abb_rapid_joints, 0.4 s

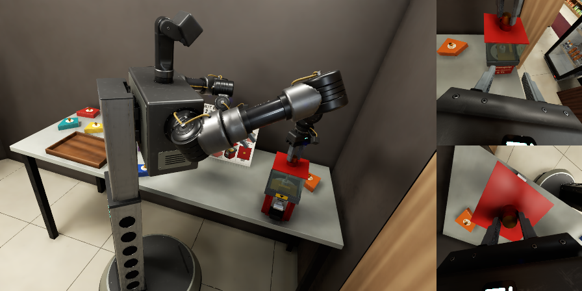R joints 123 24 -125 100 -65 26 -109, 543 -221 293, 0 0 -100, -100 -2 0, 39. L joints 78 16 -73 136 -70 -42 -48, 419 -67 290, 39 -72 -57, -88 -48 0, 57. Torso joints 761. Base. Camera -173 -840 841, 42 74 -52, 90 -42 13
T_ROB_R: MoveAbsJ [123.1,23.6,-125.2,99.6,-64.8,26.3,-109.0], vmax, fine, tool0;
T_ROB_R: g_MoveTo 39.3;
T_ROB_L: MoveAbsJ [78.3,15.9,-73.3,135.8,-69.7,-42.1,-47.8], vmax, fine, tool0;
T_ROB_L: g_MoveTo 57.5;
Set_torso [761.1];
Set_base [0.0,0.0,0.0];

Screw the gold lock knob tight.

T_ROB_R: MoveAbsJ [120.3,25.4,-119.7,99.3,-70.0,24.2,-70.9], vmax, fine, tool0;
T_ROB_R: g_MoveTo 3.4;
T_ROB_L: MoveAbsJ [78.4,15.8,-73.3,135.9,-69.8,-42.1,-47.6], vmax, fine, tool0;
